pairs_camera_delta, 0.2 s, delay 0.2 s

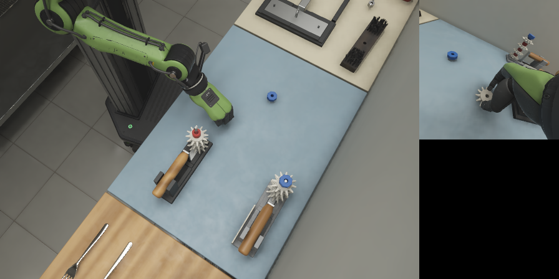R 32 -72 988, 10 28 96, 72 64 -26, 17, tips 15 23 125, 15 68 126, 6 43 73, -10 40 65. Base. Camera 916, -1 -36 -93

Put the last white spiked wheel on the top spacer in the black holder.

position x=-10 y=-8 z=-63 rotation rx=+0.6 ry=+2.4 rz=+5.6 grip=-15 thumb thumb_x=+0 thumb_y=+11 thumb_z=-2 index index_x=+1 index_y=-11 index_z=-3 middle middle_x=+0 middle_y=+0 middle_z=-4 ring ring_x=+0 ring_y=+0 ring_z=-4 | base forward=+0 left=+0 turn_left=+0.0
